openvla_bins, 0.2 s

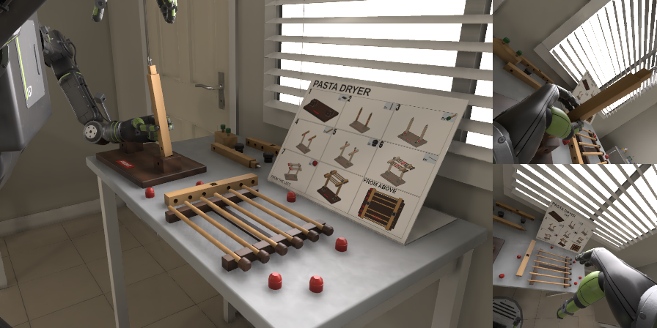R -191 -253 688, 0 95 32, 96 -8 26, 96, tips 15 -12 123, 21 106 124, 4 106 125, -13 107 122, -28 104 102. L -229 -101 1089, 63 17 -76, -77 28 -58, 19, tips 15 -31 124, 24 -64 125, 6 -64 125, -10 -43 56, -22 -42 50. Base. Camera 401, 0 -95 -33

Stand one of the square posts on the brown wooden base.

128 128 128 128 128 128 255 128 128 128 128 128 128 128 128 128 128 128 128 128 128 128 127 128 128 128 128 128 10 128 128 128 128 128 128 128 128 128 128 128 128 128 128 128 128 128 128
